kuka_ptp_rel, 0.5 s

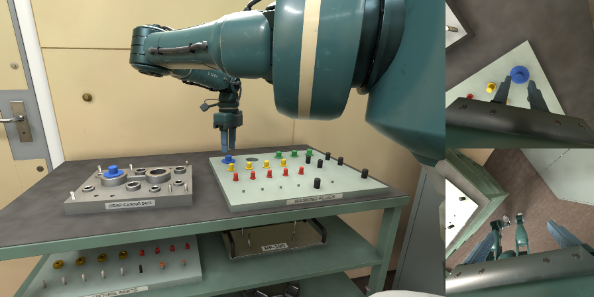R joints 106 53 -81 124 -70 102 -105, 341 -187 249, 0 0 -100, 0 -100 0, 110. L joints 101 72 -113 89 -87 77 -86, 449 455 68, 0 0 -100, 98 -21 0, 35. Torso joints 416. Base. Camera -270 210 292, 90 33 -29, 34 -94 -1

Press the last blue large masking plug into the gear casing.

R: PTP_REL {A1 0.01, A2 0.03, A3 0.02, A4 0.05, A5 0.02, A6 0.00, A7 0.02}
L: PTP_REL {A1 -3.90, A2 -0.79, A3 -0.69, A4 -1.09, A5 -0.57, A6 -4.59, A7 -0.12}
